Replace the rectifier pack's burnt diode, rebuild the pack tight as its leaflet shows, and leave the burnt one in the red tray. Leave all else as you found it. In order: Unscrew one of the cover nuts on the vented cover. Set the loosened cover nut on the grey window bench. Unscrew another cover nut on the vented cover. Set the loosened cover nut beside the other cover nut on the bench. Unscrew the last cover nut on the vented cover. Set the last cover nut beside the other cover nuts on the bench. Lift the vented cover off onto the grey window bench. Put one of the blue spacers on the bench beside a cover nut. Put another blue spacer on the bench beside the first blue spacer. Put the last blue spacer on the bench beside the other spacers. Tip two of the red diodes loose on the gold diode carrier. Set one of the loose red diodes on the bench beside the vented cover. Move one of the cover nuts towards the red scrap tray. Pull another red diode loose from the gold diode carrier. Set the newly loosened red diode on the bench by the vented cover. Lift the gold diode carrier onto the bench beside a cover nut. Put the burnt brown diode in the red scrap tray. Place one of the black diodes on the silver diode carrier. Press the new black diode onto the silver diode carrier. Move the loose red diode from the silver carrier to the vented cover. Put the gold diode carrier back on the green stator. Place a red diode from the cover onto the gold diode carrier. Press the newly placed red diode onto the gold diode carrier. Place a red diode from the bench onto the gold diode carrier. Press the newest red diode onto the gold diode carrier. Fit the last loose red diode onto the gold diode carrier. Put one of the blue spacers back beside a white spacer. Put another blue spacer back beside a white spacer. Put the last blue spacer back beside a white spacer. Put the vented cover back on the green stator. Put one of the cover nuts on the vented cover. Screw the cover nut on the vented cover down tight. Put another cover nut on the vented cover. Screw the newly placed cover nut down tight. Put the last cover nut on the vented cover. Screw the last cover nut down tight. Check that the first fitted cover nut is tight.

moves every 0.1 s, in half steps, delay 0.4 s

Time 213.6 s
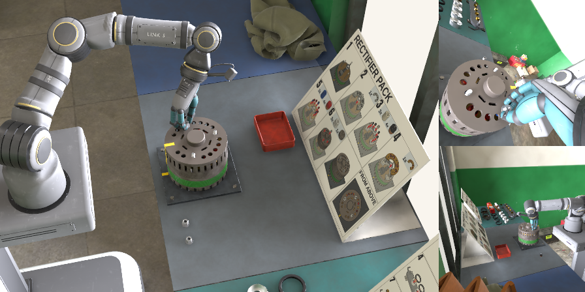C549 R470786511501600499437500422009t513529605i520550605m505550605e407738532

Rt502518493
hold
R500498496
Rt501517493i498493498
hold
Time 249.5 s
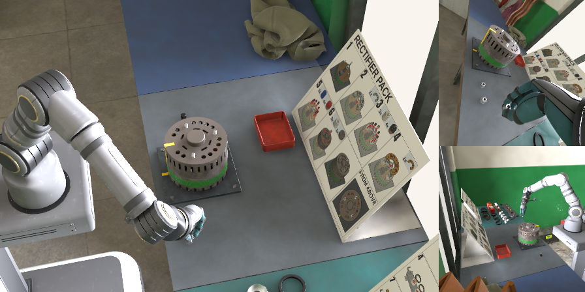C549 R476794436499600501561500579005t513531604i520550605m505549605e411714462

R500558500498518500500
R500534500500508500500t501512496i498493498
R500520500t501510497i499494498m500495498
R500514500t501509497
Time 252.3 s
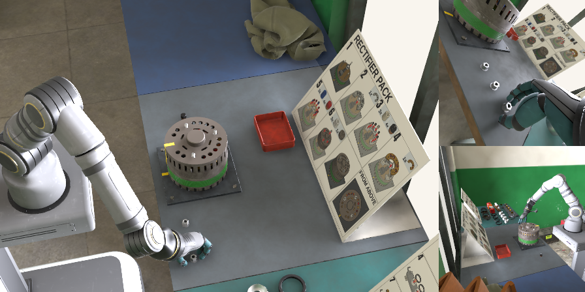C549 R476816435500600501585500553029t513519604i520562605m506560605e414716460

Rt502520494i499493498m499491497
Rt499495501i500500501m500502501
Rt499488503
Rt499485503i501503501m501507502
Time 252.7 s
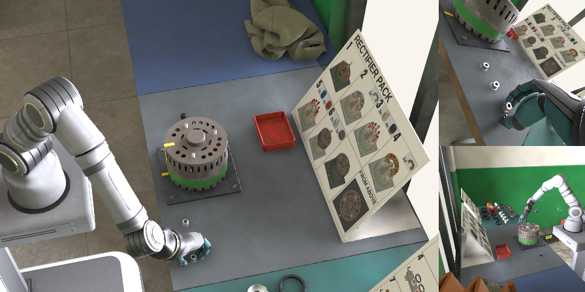C549 R476816435500600501585500553024t513521604i520558605m506558605e414716460

Rt500493502m500503501
R500494500t500498500
R500488500t500501500
R500474502
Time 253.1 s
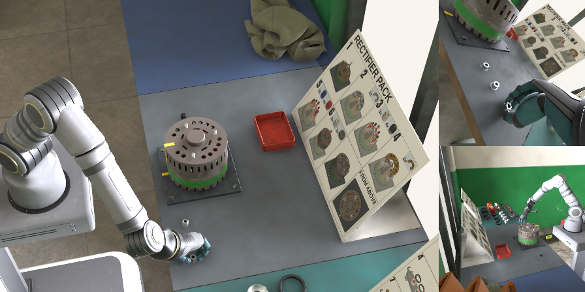C549 R476816435500600501585500553017t513526603i519556605m505555605e414716460

R502468502i500499500
R502474502
R500488500
hold
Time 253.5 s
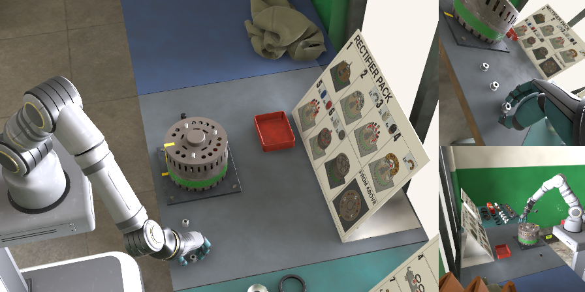C549 R475815435500600501585500553026t513520604i520559605m505558605e414716460

hold
hold
R502482504500502500500i500501500
R503462510500506500500t500499500i500502500m500501500
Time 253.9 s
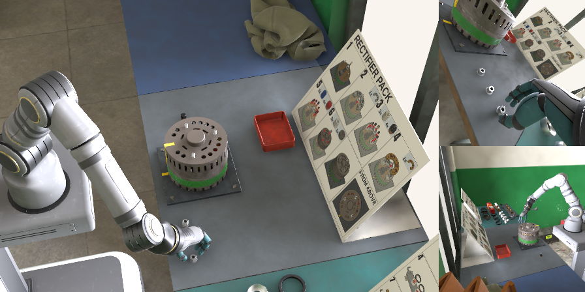C549 R476811435500600501585500553025t513521604i520558605m505558606e412714462

R502438520500510500500
R501424528500514500500t500497500i500502500m500502500
R502416538500520500500m500502500
R503416546500526500500t500497500i500502500m500502500
R504424558500532500500t500497500i500503500m500503500
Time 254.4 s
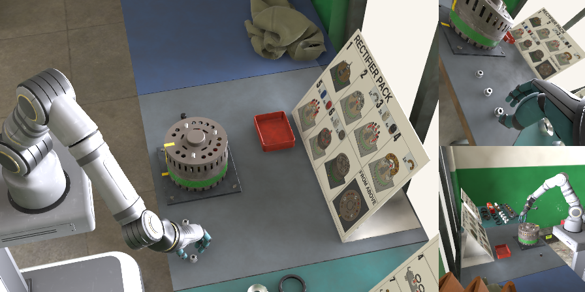C549 R476808436500600501585500552025t513521604i520558605m505558606e410713463

R503434566502536500500
R502446574502538500500t500496500i500504500m500504500
R502454576500538502500t500498500i500502500m500502500
R502462578500540502500t500496500i500504500m500504500
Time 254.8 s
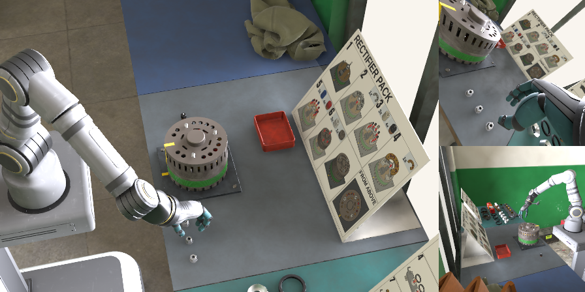C549 R476793442500600501591500541030t513518604i520561605m505561606e399707471

R502468580500540500500t500498500i500502500m500502500
R502476580502540498500t500495500i500505500m500505500
R502482580502540498500t500498500i500502500m500502500
R502490580502542500500t500495500i500505500m500505500
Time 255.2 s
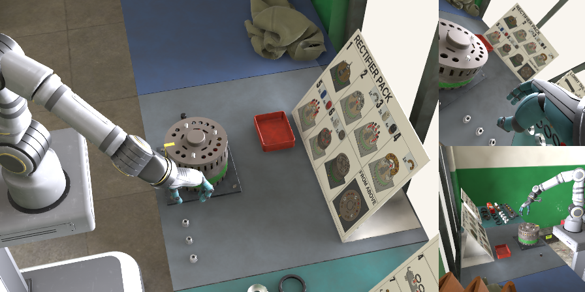C549 R476782455500600501598500519037t512515604i520564605m505564606e385704478

R504496580500542500500t501498500i500501500m500501500
R504502580500542500500t501495500i500505500m500505500
R504504582500540500500t500498500i500502500m500502500
R505510584502540500500t500494500i500505500m500505500
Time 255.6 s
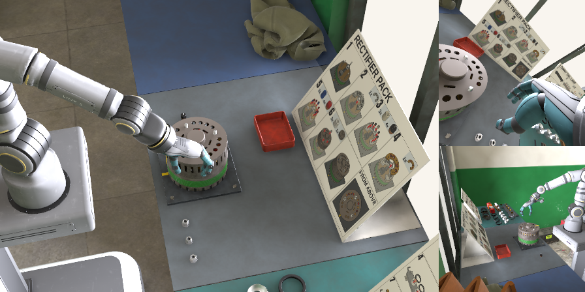C549 R476777470501600501600499494045t512511604i520568605m505568606e376704483

R506514582502540500500t500498500i500502500m500502500
R507514570502534500500t500496500i500504500m500504500
R507512552502526500500t500497500
R505508530
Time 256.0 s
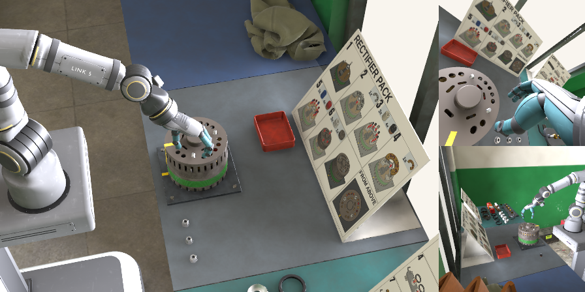C549 R476777485501600500595499468053t513507605i520572605m505572606e376705489

R501504512500506500500
hold
hold
hold
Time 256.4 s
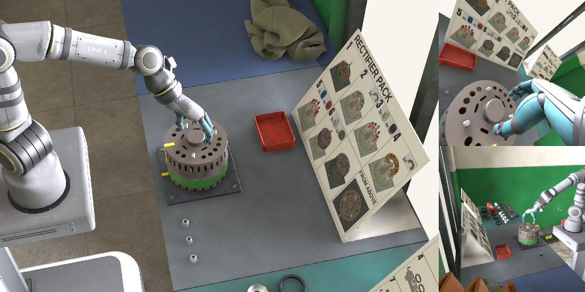C549 R477780498501600501585500447061t513503605i520576605m505576606e384704488

R502504500502502500500
R504510500
R504516500
R504518498
R502520500
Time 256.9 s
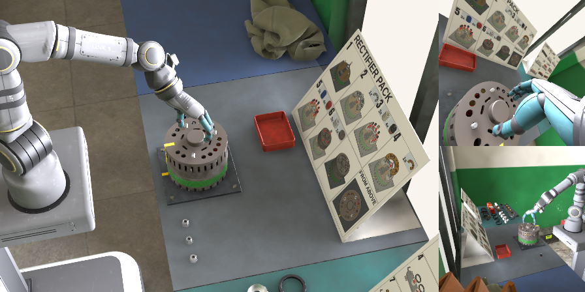C549 R477780499501600500584499446062t513502605i520577605m505577606e384704488

R502522500
R502518500
R502514498
R502508498
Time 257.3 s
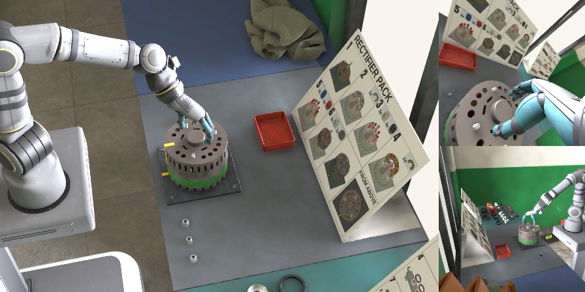C549 R477783499501600501584500445062t513502605i520577605m505577606e386704486

hold
hold
hold
Rt500505500i500495500m500495500
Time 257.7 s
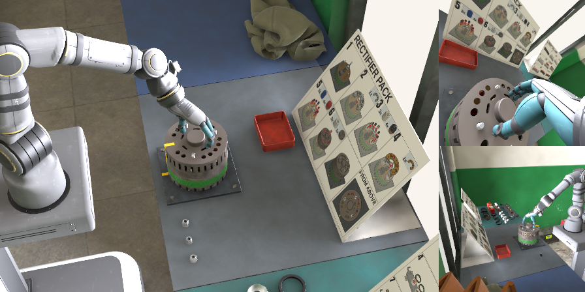C549 R478786499501600501584500445062t513502605i520577605m505577606e389705484

Rt500511500i500489500m500489500
Rt500504500i500498500m500498500
Rt501515499i499494500m500493499
Rt502526495i499488499m500487497
Rt503534491i498482498m499482496
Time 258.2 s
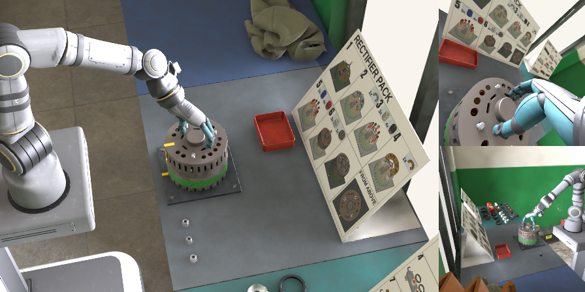C549 R478786499501600501584499445054t513506605i520572605m505573605e389705484

hold
Rt503529492i499486497m500486497
Rt502522495i499490498m500490498
Rt501516497i500493499m501493499
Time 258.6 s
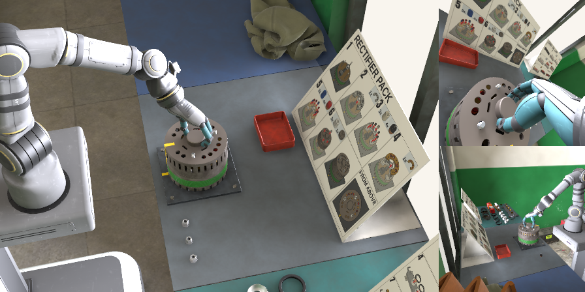C549 R477787499501600501584500445039t513514604i520565605m505566604e389705484

Rt501512498i500496499m500495499
Rt501509499i500497500m500497500
Rt501507499i500498500m500498500
Rt501506499i500499500
Rt500505500m500499500
Rt500504500
R502500500t500503500i499500500
R502496500
R502492500t501508499i500498500m500498500
R502488500
R502486500t501509499m500497499
R502486500t501508499
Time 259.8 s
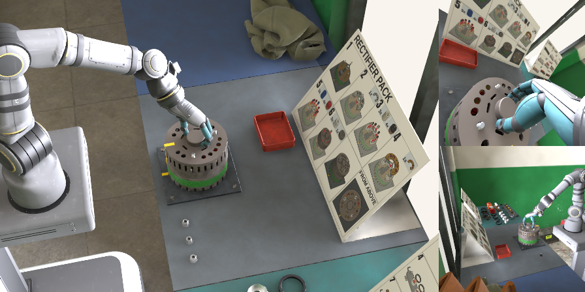C549 R478787499501600501584500445041t513512605i520565605m505565605e389705484

R502488498t500505499
Ri499499500
Rt500503500i500498500
Rt500497501i500501500m500502501
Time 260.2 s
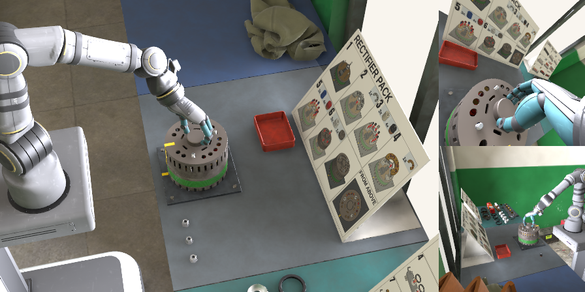C549 R478785499501600501584500445039t513513605i520565606m505565605e388704485

Rt500496501
Rt500495501i500502500
Rt500492500i500505500m500505500
Rt500489500i500509500m500509500
Rt500492500
hold
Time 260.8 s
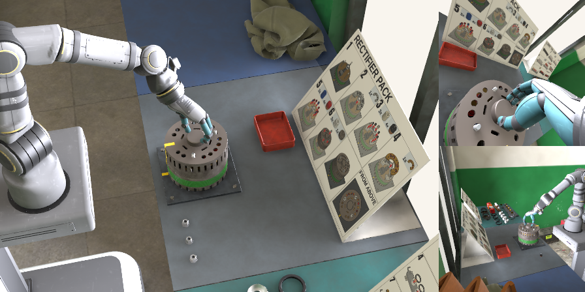C549 R478783499501600501584500445036t513515605i520564605m505564605e387704486

hold
hold
R502502500
R502506500
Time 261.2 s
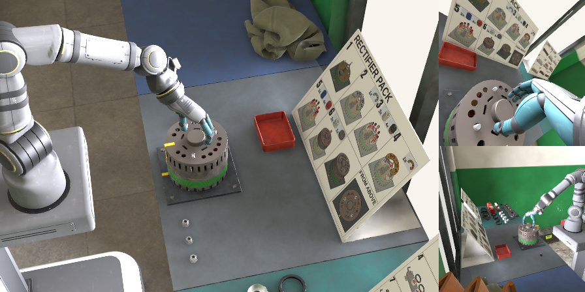C549 R478783499501600501584500445055t513505605i520573606m505573605e387704486

R502510500
R502514498
R500514498
R500512500
R500508500
hold
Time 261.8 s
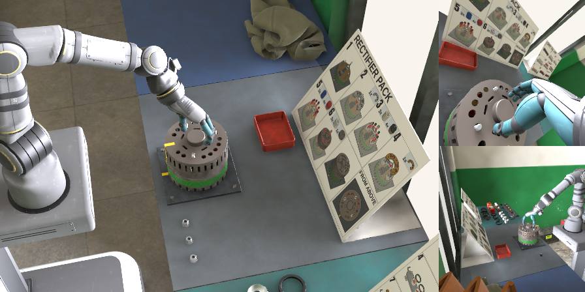C549 R478784499501600501584500445056t513504605i520573605m505573605e388704485

hold
Rt500501500i500498500m500497500
Rt500506500i500492500m500492500
Rt500510500i500489500m500488500
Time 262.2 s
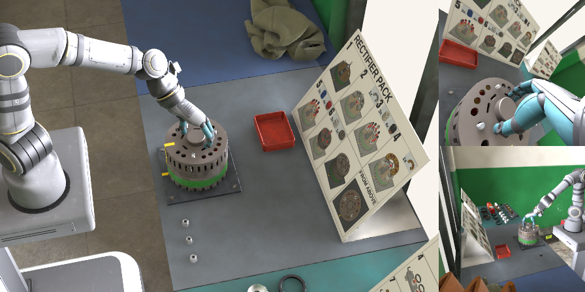C549 R478787499501600501584499445056t513504605i520573605m505573605e389705484

Rt500510500i500488500m500488500
R502502500t500510500i500495500m500493500
Rt500499500i500499500m500499500
Rt501519496i499490498m500491497
Rt504538487i498480494m500482493
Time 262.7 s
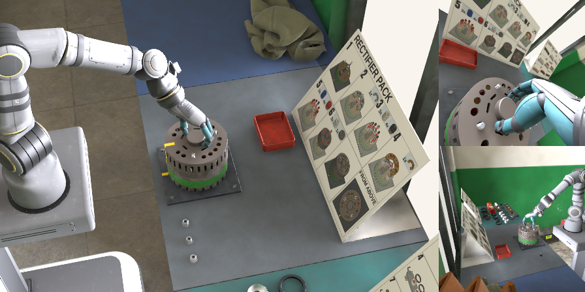C549 R478787499501600501584499445043t513510605i520565606m505565605e389705484

Rt506550477i497474491m499476489
Rt506548477
R502502500t507548475i496472489m499473488
hold
Ri495471489m500473488
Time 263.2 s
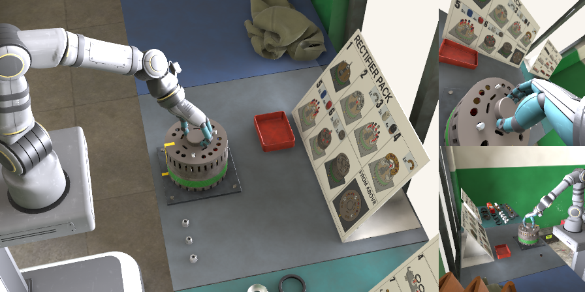C549 R478787499501600501584499445034t512515604i521561605m505561605e389705484

Rt505543480i491477492m497476490
Rt503537485i492480494m497479492
Rt503530490i498482495m499483494
Rt504522495i499485497m501488496
